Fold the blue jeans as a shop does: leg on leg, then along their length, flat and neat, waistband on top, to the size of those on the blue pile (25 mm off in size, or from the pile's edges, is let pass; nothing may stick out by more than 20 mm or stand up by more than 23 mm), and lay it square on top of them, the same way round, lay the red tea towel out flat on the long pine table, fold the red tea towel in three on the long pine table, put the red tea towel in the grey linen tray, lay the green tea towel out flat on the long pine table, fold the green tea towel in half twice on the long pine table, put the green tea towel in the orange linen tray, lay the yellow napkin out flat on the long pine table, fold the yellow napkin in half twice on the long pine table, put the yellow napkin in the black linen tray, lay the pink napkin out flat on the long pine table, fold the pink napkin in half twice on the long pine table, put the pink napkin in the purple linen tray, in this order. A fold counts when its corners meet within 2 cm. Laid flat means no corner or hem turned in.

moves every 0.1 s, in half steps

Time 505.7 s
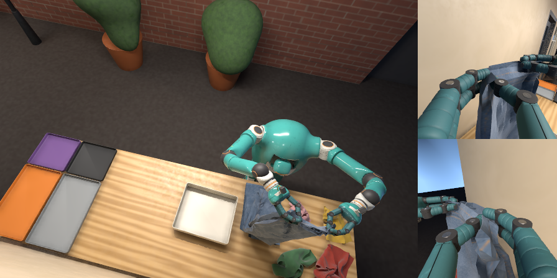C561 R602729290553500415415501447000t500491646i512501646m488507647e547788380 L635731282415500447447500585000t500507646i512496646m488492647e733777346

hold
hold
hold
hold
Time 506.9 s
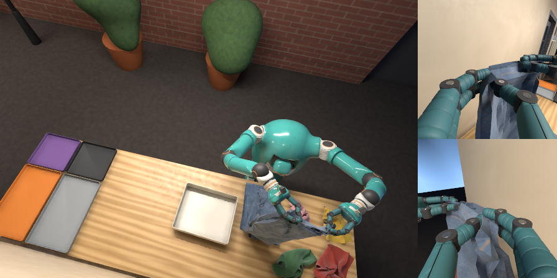C561 R602729290553500415415501447000t500491646i512501646m488507647e547788380 L635731282415500447447500585000t500507646i512496646m488492647e733777346

hold
R500496500 L500494502
R500492498 L500490500
R500486498 L498484500
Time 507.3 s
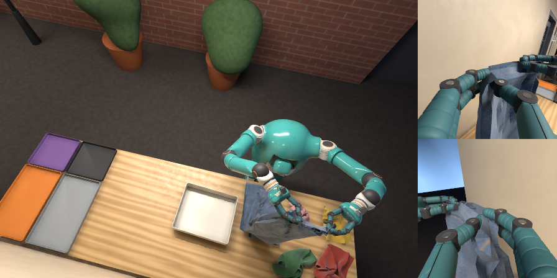C561 R602728290553500415415501447000t500491646i512501646m488507647e547787379 L635729282415500448448500585000t500507646i512496646m488492647e733777346

R497484497 L500482498
R497484497 L500478498
R499484496 L500478498
R499484496 L500478498
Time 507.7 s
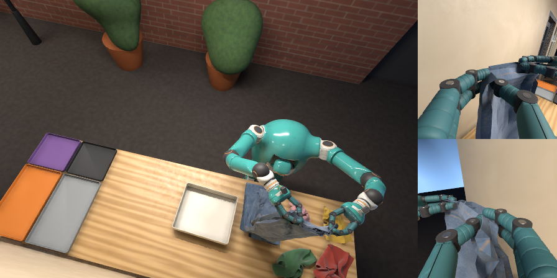C561 R602725289553500415415501447000t500491646i512501646m488507647e550785379 L635725281415500448448500585000t500507646i512496646m488492647e729775346

R499484496 L500480498
R501484496 L500480498
R501484496 L500480498
R500486498 L501484498
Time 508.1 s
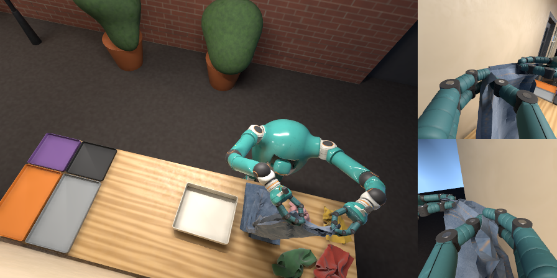C561 R602722287553500415415501447000t500491646i512501646m488507647e552782378 L635721280415500448448500585000t500507646i512496646m488492647e726773346

R498490500 L502490500
hold
hold
L500498500
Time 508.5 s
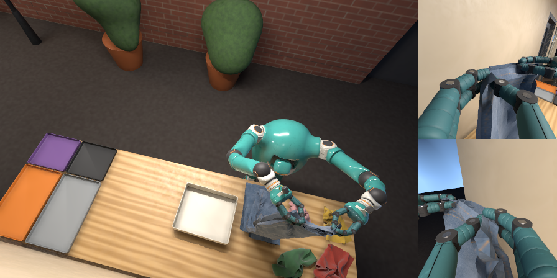C561 R601721287553500415415501447000t500491646i512501646m488507647e553781378 L635721280415500448448500585000t500508646i512496646m488492647e725773346

hold
hold
hold
hold
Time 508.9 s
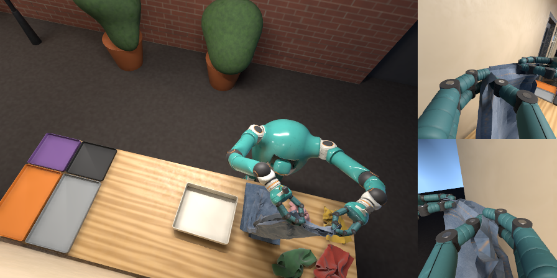C561 R601721287553500415415501447000t500491646i512501646m488507647e553781378 L635720280415500447447500585000t500507646i512496646m488492647e725773346

hold
hold
hold
hold
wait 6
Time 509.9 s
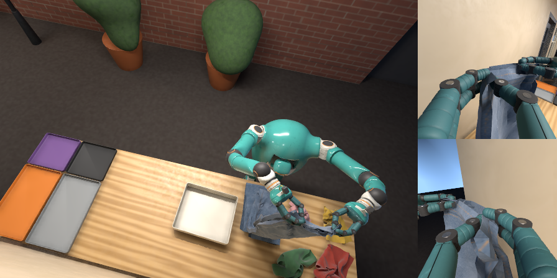C561 R601721287553500415415501447000t500491646i512501646m488507647e553781378 L635720280415500447447500585000t500508646i512496646m488492647e725773346

hold
hold
hold
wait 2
R500506502 L500506502
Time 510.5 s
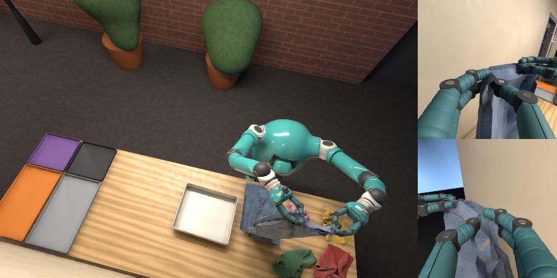C561 R601721287553500415415501447000t500491646i512501646m488507647e553781378 L635720280415500447447500585000t500508646i512496646m488492647e725773346

R501516504 L499516506
R502526510 L502528510
R506532515 L504536516
R507538521 L507536521
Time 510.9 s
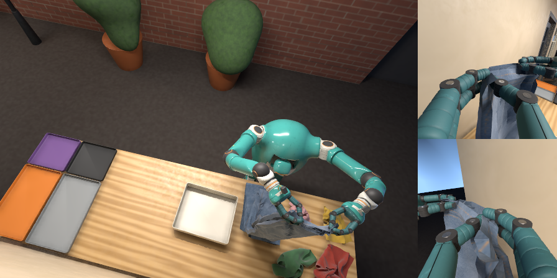C561 R602726289552500415415501448000t500491646i512501646m488507647e549785379 L635726282415500447447500585000t500507646i512496646m488492647e731775346

R507540529 L508534525
R507536539 L508532533
R509530547 L509530539
R510526553 L512530549
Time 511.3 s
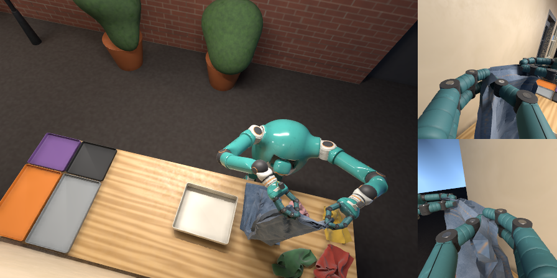C561 R603734297552499415415501448000t500491646i512501646m488507647e540791384 L637733288415499447447500585000t500507646i512496646m488492647e740777348

R511526555 L513530554
R510526553 L511528555
R510528551500498502500 L509526553
R509530547499498502500 L508526552498500500500
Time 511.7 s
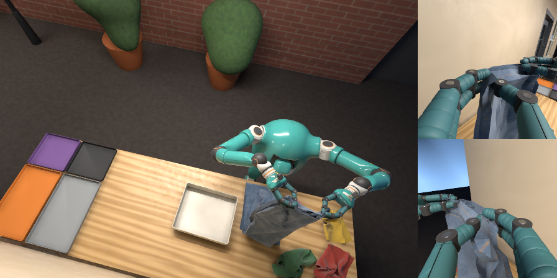C561 R606740308553500415415500447000t500491646i512501646m488507647e533794390 L639740300415499447447500585000t500508646i512496646m488492647e749778353

R509530545496500501500 L508526550496500501500e533498525
R509528545496500501500 L508526550496500499500
R509526547496500501500 L508526552496500499500
R510522551494498501500e478506538 L509524553494500501500
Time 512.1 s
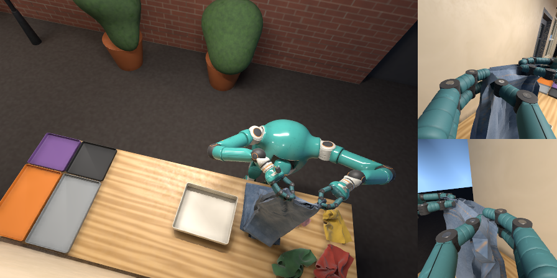C561 R607747318552497415415498448000t500491646i512501646m488507647e528798396 L641746311415497447447503585000t500507646i512496646m488492647e756779358

R510528551 L510530549
R510524551496500501500 L511530547496502501500
R509528545497500503500 L510534543496502501500
R510520541497500503500 L510528541496500501500
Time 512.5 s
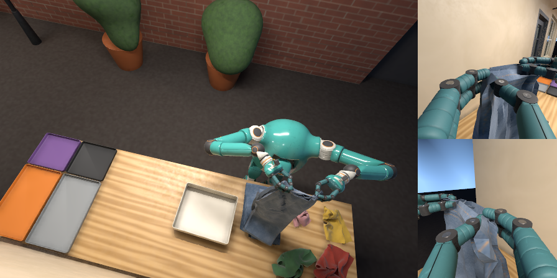C561 R609753329553495415415496447000t500491646i512501646m488507647e523799404 L643752321415495448447505585000t500507646i512496646m488492647e762781362

R509514537496500501500 L508520535
R506512527 L506514527498500499500
R502508518 L505508519
R500504508 L502506508
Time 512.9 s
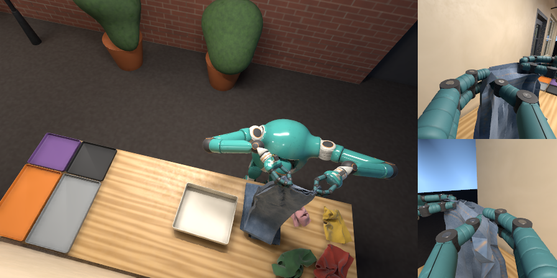C561 R611756335553494415415494448000t500491646i512501646m488507647e521800407 L644756328415494447447506585000t500507646i512496646m488492647e764783365

hold
hold
hold
hold
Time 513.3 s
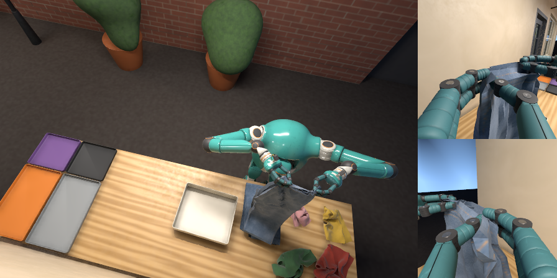C561 R611756335553494415415495448000t500491646i512501646m488507647e521800407 L644756327415494447447506585000t500507646i512496646m488492647e765783365

hold
L500498502
hold
R500498500498500500500
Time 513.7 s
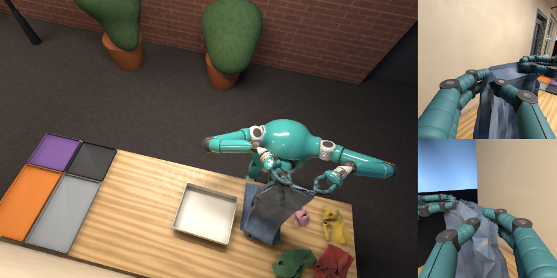C561 R611756336553494415415495448000t500491646i512501646m488507647e521800407 L644756328415494447447506585000t500507646i512496646m488492647e765783365

hold
hold
hold
hold
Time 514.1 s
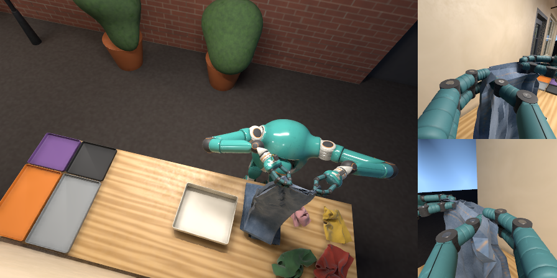C561 R611756335553494415415494448000t500491646i512501646m488507647e521800407 L644756328415494447447506585000t500507646i512496646m488492647e765783365

hold
hold
hold
hold
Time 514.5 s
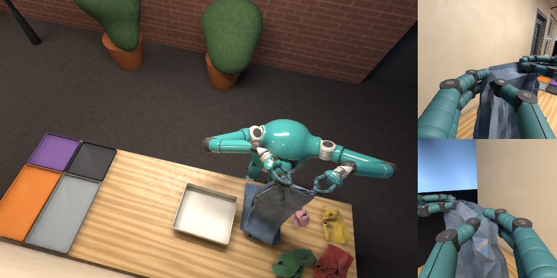C561 R611756335553494415415494448000t500491646i512501646m488507647e521800407 L644756328415494447447506585000t500507646i512496646m488492647e765783365

hold
R500498498 L500498498 B498500500
R499498496 L499498496 B497500500
R499498496 L499500496 B496500500
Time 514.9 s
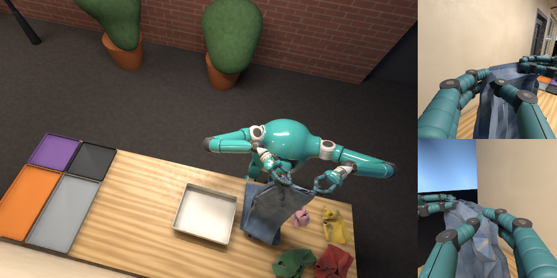C561 R611756336553494415415494448000t500491646i512501646m488507647e521801408 L644756328415494447447506585000t500507646i512496646m488492647e765783365

R499498494 L498500492 B496500500
R497500488 L497500488 B495500500
R497500486 L497500488 B494500500
R497500486 L497500488 B493500500
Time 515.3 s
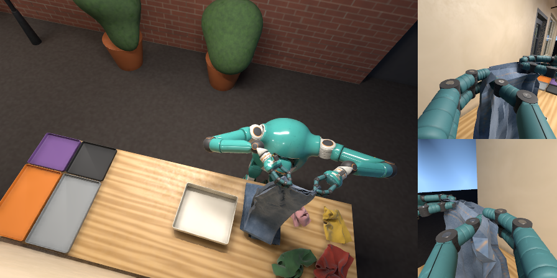C561 R611756335553494415415494448000t500491646i512501646m488507647e522801409 L644756327415494447447506585000t500507646i512496646m488492647e764783366

R497498486 L497498486 B492500500
R496498484 L496498484 B491500500
R496498482 L496498482 B490500500
R495498481 L495498481 B489500500
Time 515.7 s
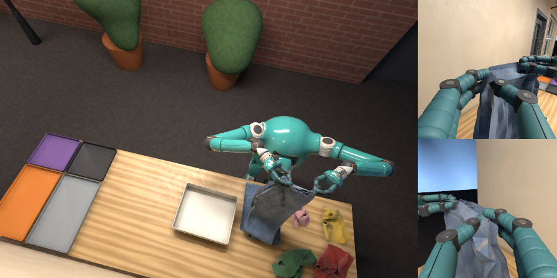C561 R611756335553494415415494448000t500491646i512501646m488507647e524802411 L644756327415494447447506585000t500507646i512496646m488492647e764783368

R495498479 L495500479 B488500500
R494500477 L494500477 B487500500
R494500477 L496500474 B487500500
R492498475 L494500475 B487500500
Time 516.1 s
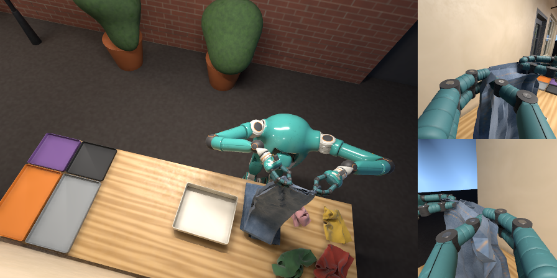C561 R611756335553494415415494448000t500491646i512501646m488507647e526803413 L644756328415494447447506585000t500507646i512496646m488492647e763784371

R494498473 L494500473 B486500500
R494498473 L494498473e490496494 B485500500
R494498473 L496498472e490496494 B485500500
R494498473 L494496473e490498492 B484500500
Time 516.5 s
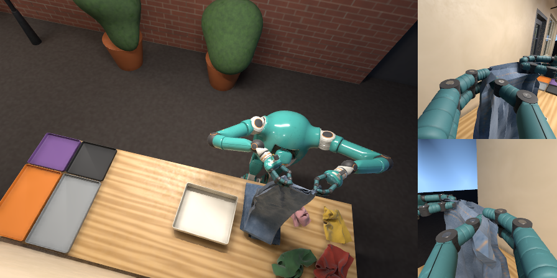C561 R611756336553494415415494448000t500491646i512501646m488507647e529803417 L644756328415494447447506585000t500507646i512496646m488492647e763783376

R492502467 L492504467 B484500499
R493498469 L493498469 B484500499
R493500469 L493500469 B483500500
R493500469 L493500469 B483500500
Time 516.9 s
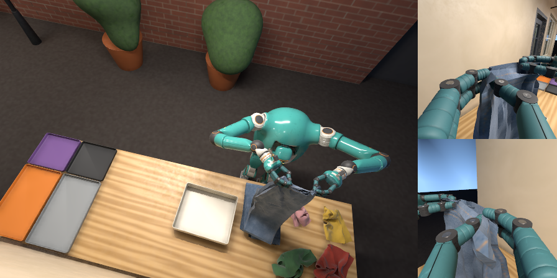C561 R611756335553494415415494448000t500491646i512501646m488507647e532805421 L644756328415494447447506585000t500507646i512496646m488492647e761784380

R493496471 L495498470 B483500500
R490498467 L492500467 B483500500
R492500467 L492500465 B482500500
R493498469 L492498467 B482500500
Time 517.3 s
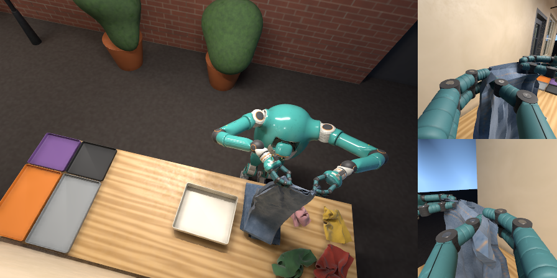C561 R611756335553494415415494448000t500491646i512501646m488507647e536805425 L644756328415494448447506585000t500507646i512496646m488492647e759784384

R493496469 L495498468 B483500500
R493498469 L495498470 B483500500
R492500467 L492500467e484490494 B483500500
R493500469 L492500467 B484500500
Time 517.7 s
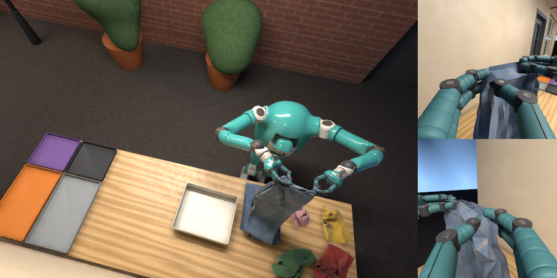C561 R611756336553494415415494448000t500491646i512501646m488507647e540806429 L644756328415494448447506585000t500507646i512496646m488492647e758782390

R491498471 L493498471 B484500500
R491494471 L494496473 B484500500
R493500471 L495500470 B484500500
R495500472 L495500470 B485500500
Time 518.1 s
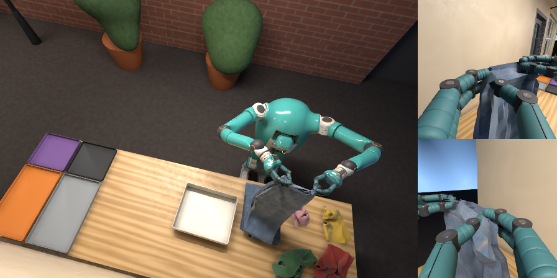C561 R611756336553494415415494448000t500491646i512501646m488507647e544806432 L644756328415494448447506585000t500507646i512496646m488492647e755782395

R494498473500500500500 L494500473 B486500500
R494498473 L494500473 B487500500
R492500475 L494500475 B487500500
R495498479 L496498476 B487500500
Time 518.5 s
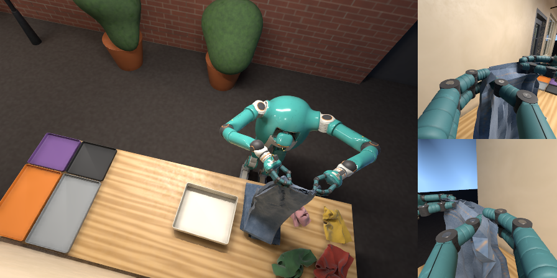C561 R611756336553494415415494447000t500491646i512501646m488507647e548806435 L644756328415494448447506585000t500507646i512496646m488492647e753784397

R495498481 L497498478 B488500500
R495498481 L495498481 B489500500
R495500479 L495500481 B490500500
R495500481 L495500481 B491500499
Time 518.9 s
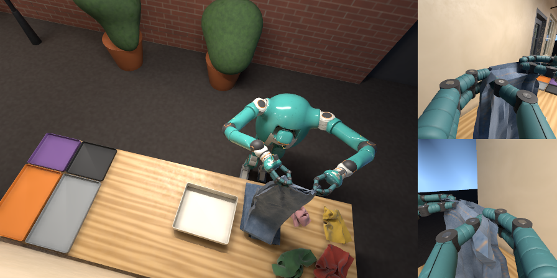C561 R611756336553494415415494447000t500491646i512501646m488507647e552806437 L644756328415494447447506585000t500507646i512496646m488492647e751787399

R496498484 L496498484 B492500499
R497498488 L497500486 B493500500
R498498490 L497500488 B493500501
R498498490 L498500490 B494500500
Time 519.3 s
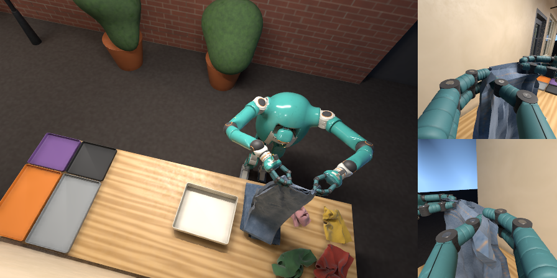C561 R611756336553494415415494447000t500491646i512501646m488507647e554806438 L644756328415494448447506585000t500507646i512496646m488492647e749789400

R498498492 L498500492 B495500500
R497498495 L501498494 B497500500
R499500494 L501500494 B498500500
hold
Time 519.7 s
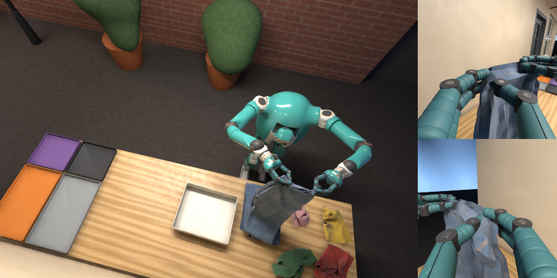C561 R611756336553494415415494448000t500491646i512501646m488507647e556806439 L644756328415494448447506585000t500507646i512496646m488492647e748789401

hold
hold
R500500500 L500500500
hold
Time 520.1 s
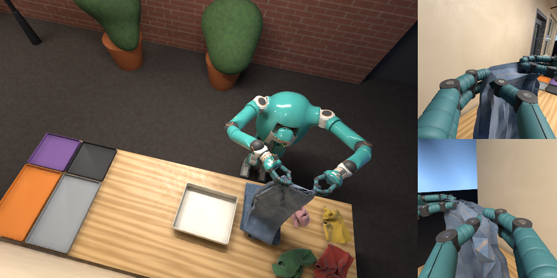C561 R611756336553494415415494448000t500491646i512501646m488507647e556806439 L644756328415494448447506585000t500507646i512496646m488492647e748790401

hold
hold
L500498502
hold
R500498502
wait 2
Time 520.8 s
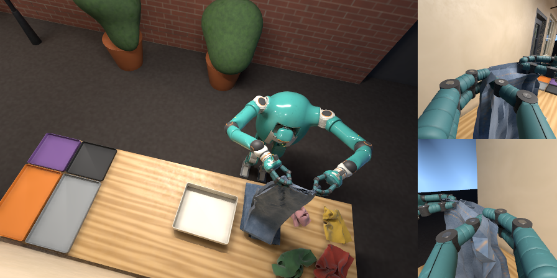C561 R611756336553494415415494448000t500491646i512501646m488507647e556806439 L644756328415494448447506585000t500507646i512496646m488492647e748790401

hold
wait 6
R502500510 L502502510
R504502518502498500500 L504504518502502500500
R505508528504498499500 L507508527504502499500
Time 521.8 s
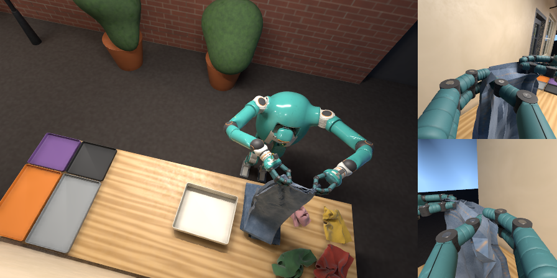C561 R611757338553494416415495447000t500491646i512501646m488507647e555806440 L645757330415495448448505585000t500507646i512496646m488492647e749789402

R504514534506498499500 L508514535508502498500
R504520542508496498500 L507522546510504498500
R508524550510496498500 L509526553510504498500
R511526553510496498500 L511528555510504498500
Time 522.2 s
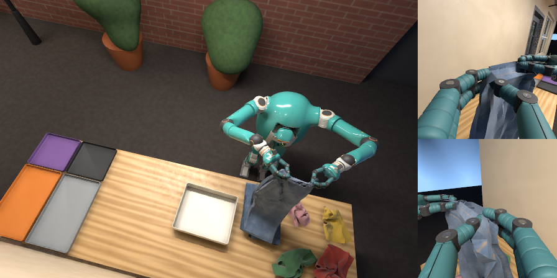C561 R613762348555499416416499445000t500491646i512501646m488507647e549808446 L647762340414499450450500586000t500508646i512496646m488492647e756786406

R511526553510496498500 L511526553510504498500
R508528552512494497500 L510528551510504498500
R508530550512494497500 L510528551510504498500
R510530549510496498500 L508528552510506498500
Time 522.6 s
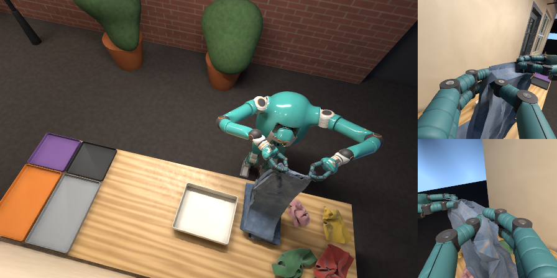C561 R615768359558504418418506442000t500491646i512501646m488507647e543809453 L649768351412504452452495588000t500508646i512496646m488492647e764784412

R512528551510496498500 L508530550509506496500e526494523
R512530551510494498500 L508532550511504495500e524494521
R510530549510494498500 L504532550510504498500e523498519
R505536546512496497500 L505538546510504498500
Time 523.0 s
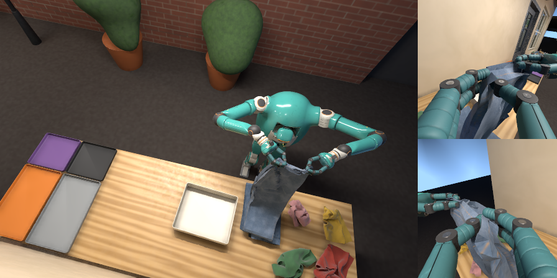C561 R617776369560509421420511441000t500491646i512501646m488507647e538811460 L650776362411509456455489589000t500508646i512496646m488492647e769784416

R505526548510496498500 L507532548510506500500
R507530548508494498500 L507536548510506500500
R509530547507494496500 L507536548508504498500
R509530545509496496500 L507534548508504498500
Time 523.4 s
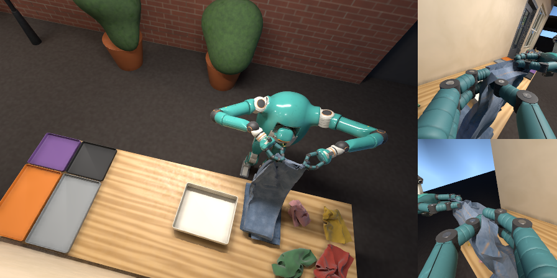C561 R618782380563512423423517439000t500491646i512501646m488507647e534812468 L652783372410513459458483589000t500508646i512496646m488492647e774786419

R509532545510496498500 L509536547510506498500
R511536545508494498500 L509536547510506500500
R511540545508494498500 L509536547510504500500
R511540545509494496500 L509538545508504498500
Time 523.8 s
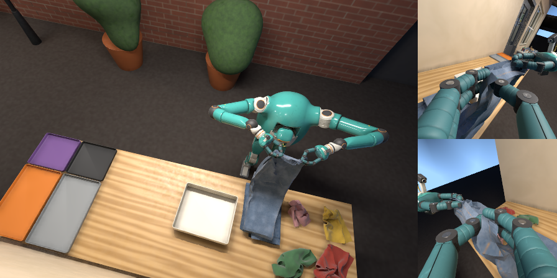C561 R620791389566515426425522438000t500491646i512501646m488507647e531813476 L654791382408516463460477589000t500508646i512496646m488492647e779788422

R511536545509496496500 L506538544508506498500
R509530539508496498500 L505532538508506498500
R506526535506496499500 L504526532508504498500
R504520526506496499500 L502520524
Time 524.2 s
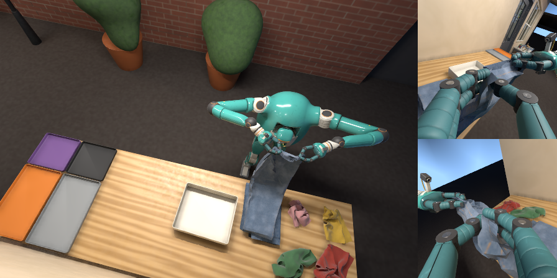C561 R622797398568518429427527437000t500491646i512501646m488507647e529814484 L655798390408519467463473589000t500508646i512496646m488492647e782790425

R502514518e496490519 L502514516504502499500
L502508510e503496505
Le501494504
hold
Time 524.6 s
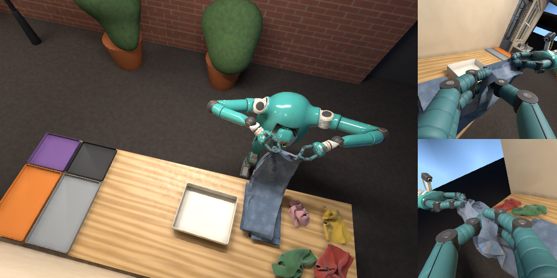C561 R622799399569519430428528437000t500491646i512501646m488507647e528812486 L655799391407520468463472589000t500508646i512496646m488492647e783790425

R500500502
hold
hold
L500502498
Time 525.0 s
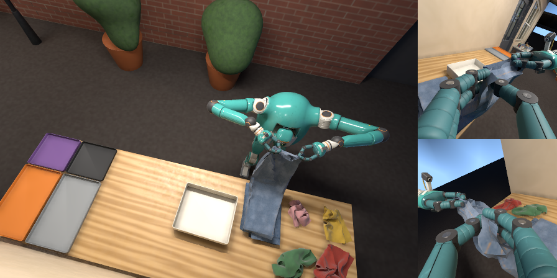C561 R622799399569519430428528437000t500491646i512501646m488507647e528812486 L655799391407520468463472589000t500508646i512496646m488492647e783790425

hold
L500502498
hold
hold
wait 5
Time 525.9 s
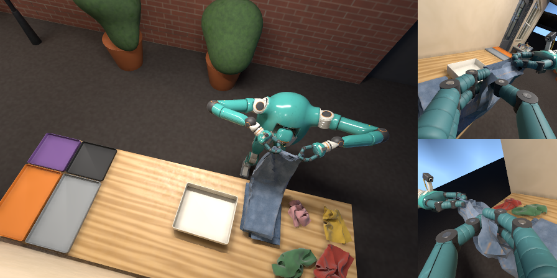C561 R622799399569519430428528437000t500491646i512501646m488507647e528812486 L655800391407520468463472589000t500508646i512496646m488492647e782791425

R500508500502500500500 L500508500
R498518500 L500518500
R500532498 L502530500502500501500
R501540498502500500500 L504538501
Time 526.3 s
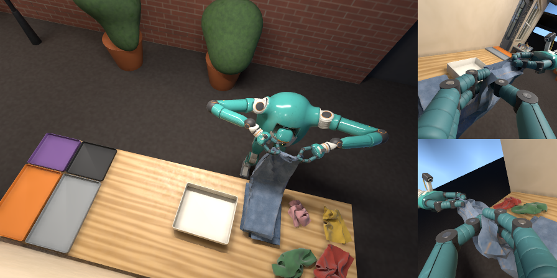C561 R622804399569519430428528437000t500491646i512501646m488507647e528814487 L655805391407519468463471588000t500508646i512496646m488492647e783793424

R502544500 L504542501502500500500
R500542500502500500500 L502544501
R500542502504500499500 L500544500504500499500
R502540500 L500542498
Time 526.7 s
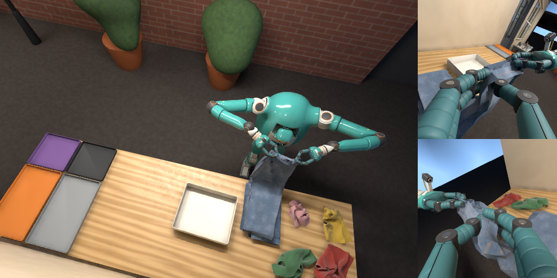C561 R622813399569520430428530438000t500491646i512501646m488507647e528817488 L656814391407521468463469588000t500508646i512496646m488492647e784799422

R501534498502500500500 L500534498
R502524500 L502526500
R500512502 L502514501502500500500
hold
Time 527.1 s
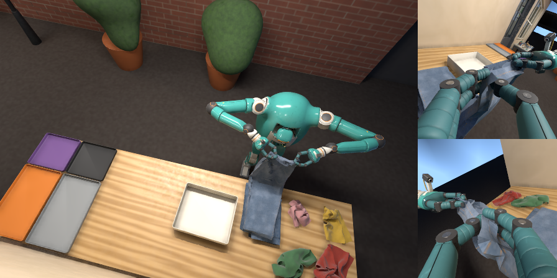C561 R623818399569520430428531438000t500491646i512501646m488507647e527820488 L656819391407521469463469588000t500508646i512496646m488492647e784803421

hold
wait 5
B501500500
B508500500
B520501500
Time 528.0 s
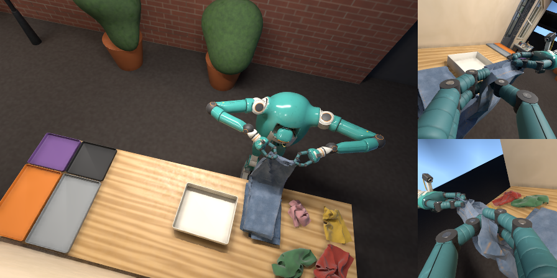C561 R622818398569520430428530438000t500491646i512501646m488507647e527820487 L656818390407521468463469588000t500508646i512496646m488492647e784803420

B534502500
L497504488 B547503501
B556504501
B560504501
